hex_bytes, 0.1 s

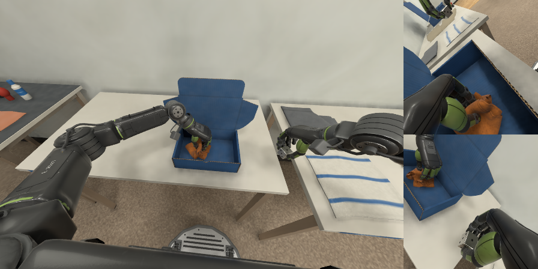R 290 386 267, -1 100 0, -29 0 96, 26, tips 15 27 125, 21 68 126, 4 68 125, -12 62 122, -28 64 109. L -1 506 373, -3 100 0, -100 -3 9, 11, tips 15 -26 125, 22 -53 126, 3 -51 127, -12 -48 122, -28 -49 109. Base. Head 5 48. Camera 1354, 0 75 67, 100 0 0

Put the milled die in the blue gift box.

800800800800800800E188008008008008008008008008008008008008008008007F67FA831800800800FFF800800800800800800800800800800800800800800800800800800800800
